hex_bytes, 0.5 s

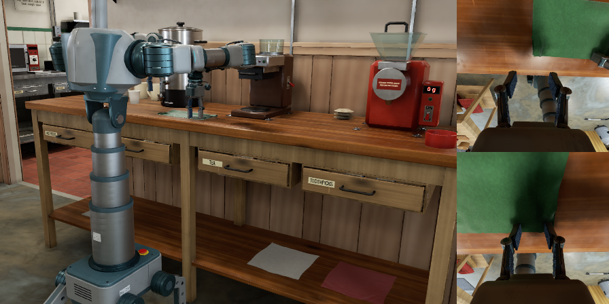R -144 309 1858, 0 100 0, 86 0 -51, 45. L -331 206 1957, 0 100 0, 85 0 -52, 60. Base. Camera 1226, 0 25 97, 100 -1 0

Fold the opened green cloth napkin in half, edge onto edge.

8068168087F97F881C8918008008008008008005FD800800800
